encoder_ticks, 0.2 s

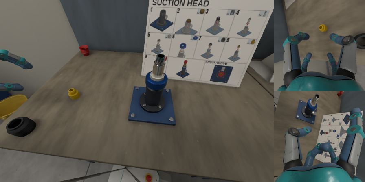R joints 64 83 -63 126 110 -42 64, 398 -181 285, 17 69 -71, 97 -25 0, 56, tips 0 -35 123, 87 0 115, 0 34 123, 17 0 79. L joints -48 75 15 133 -97 33 -130, 269 394 127, 49 -42 -76, -76 -64 -14, 71, tips 0 43 123, 42 0 123, 0 -42 123, -42 0 123. Torso joints 491. Base. Head 16 48. Camera 152 22 302, 64 18 -74, 27 -96 0
2779,2988,1331,3487,3305,1575,2775,56,0,-35,123,87,0,115,0,34,123,17,0,79,1504,2901,2218,3559,943,2427,568,71,0,43,123,42,0,123,0,-42,123,-42,0,123,491,0,0,2048,2229,2594

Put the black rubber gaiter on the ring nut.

2779,2989,1331,3488,3305,1575,2775,56,0,-35,122,87,0,115,0,34,123,17,0,80,1373,2765,2281,3566,1004,2402,455,72,0,43,123,42,0,123,0,-43,123,-43,0,123,490,0,0,2048,2229,2593
